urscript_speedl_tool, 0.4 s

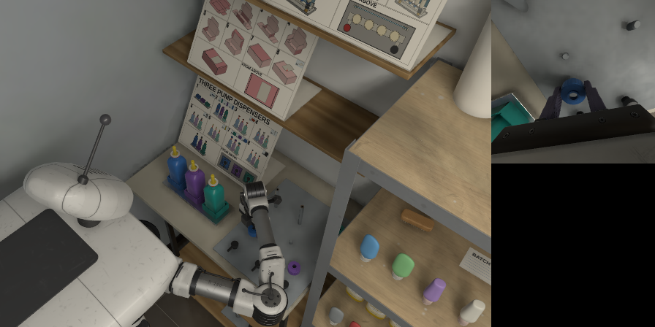R 22 1385 827, 0 100 0, 62 0 -79, 42. Base. Camera 1423, 0 78 63, 100 1 0

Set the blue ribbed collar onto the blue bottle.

speedl(in_tool([0.019, -0.126, -0.184, -0.03, 0.06, -0.18]), a=5)
rq_move(171)
set_base([0.000, 0.000, 0.000])
